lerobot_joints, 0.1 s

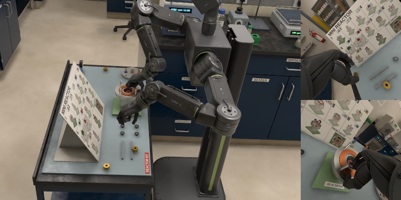R joints 113 -3 -123 124 68 -81 149, 375 21 130, 1 -1 -100, 94 -33 1, 15, tips 14 20 90, 14 59 91, 5 37 62, -8 34 55, -17 33 50. L joints 125 101 -122 133 65 -65 38, 409 369 208, 0 0 -100, -100 0 0, 31, tips 13 -17 105, 20 -61 105, 5 -61 106, -9 -34 56, -18 -33 50. Torso joints 729. Base. Camera 443 1540 1146, -8 -82 -57, -100 4 8
{"right_j1.pos": 112.7, "right_j2.pos": -3.0, "right_j3.pos": -122.6, "right_j4.pos": 123.5, "right_j5.pos": 68.3, "right_j6.pos": -80.9, "right_j7.pos": 148.8, "right_grip.pos": 19, "right_thumb_x.pos": 13.7, "right_thumb_y.pos": 20.1, "right_thumb_z.pos": 90.5, "right_index_x.pos": 14.1, "right_index_y.pos": 58.8, "right_index_z.pos": 91.1, "right_middle_x.pos": 5.2, "right_middle_y.pos": 36.9, "right_middle_z.pos": 62.4, "right_ring_x.pos": -7.9, "right_ring_y.pos": 33.6, "right_ring_z.pos": 55.2, "right_little_x.pos": -17.5, "right_little_y.pos": 32.9, "right_little_z.pos": 50.2, "left_j1.pos": 124.6, "left_j2.pos": 100.5, "left_j3.pos": -121.9, "left_j4.pos": 132.8, "left_j5.pos": 65.2, "left_j6.pos": -65.2, "left_j7.pos": 37.6, "left_grip.pos": 38, "left_thumb_x.pos": 12.8, "left_thumb_y.pos": -17.3, "left_thumb_z.pos": 104.6, "left_index_x.pos": 19.6, "left_index_y.pos": -60.8, "left_index_z.pos": 105.4, "left_middle_x.pos": 5.3, "left_middle_y.pos": -61.0, "left_middle_z.pos": 105.6, "left_ring_x.pos": -8.7, "left_ring_y.pos": -34.1, "left_ring_z.pos": 55.7, "left_little_x.pos": -18.2, "left_little_y.pos": -33.0, "left_little_z.pos": 50.3, "t1.pos": 728.9, "forward.pos": 0.0, "left.pos": 0.0, "turn_left.pos": 0.0}

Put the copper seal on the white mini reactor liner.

{"right_j1.pos": 118.0, "right_j2.pos": -0.9, "right_j3.pos": -118.9, "right_j4.pos": 125.1, "right_j5.pos": 73.7, "right_j6.pos": -81.0, "right_j7.pos": 145.7, "right_grip.pos": 19, "right_thumb_x.pos": 13.8, "right_thumb_y.pos": 19.5, "right_thumb_z.pos": 90.4, "right_index_x.pos": 14.1, "right_index_y.pos": 58.9, "right_index_z.pos": 91.1, "right_middle_x.pos": 5.2, "right_middle_y.pos": 37.0, "right_middle_z.pos": 62.2, "right_ring_x.pos": -7.9, "right_ring_y.pos": 33.6, "right_ring_z.pos": 54.8, "right_little_x.pos": -17.3, "right_little_y.pos": 32.9, "right_little_z.pos": 50.3, "left_j1.pos": 124.5, "left_j2.pos": 100.6, "left_j3.pos": -122.0, "left_j4.pos": 132.8, "left_j5.pos": 65.1, "left_j6.pos": -65.1, "left_j7.pos": 37.6, "left_grip.pos": 39, "left_thumb_x.pos": 12.5, "left_thumb_y.pos": -17.1, "left_thumb_z.pos": 104.6, "left_index_x.pos": 19.6, "left_index_y.pos": -60.8, "left_index_z.pos": 105.3, "left_middle_x.pos": 5.0, "left_middle_y.pos": -60.4, "left_middle_z.pos": 105.3, "left_ring_x.pos": -8.7, "left_ring_y.pos": -34.1, "left_ring_z.pos": 55.9, "left_little_x.pos": -18.0, "left_little_y.pos": -33.1, "left_little_z.pos": 50.3, "t1.pos": 729.7, "forward.pos": 0.0, "left.pos": 0.0, "turn_left.pos": 0.0}
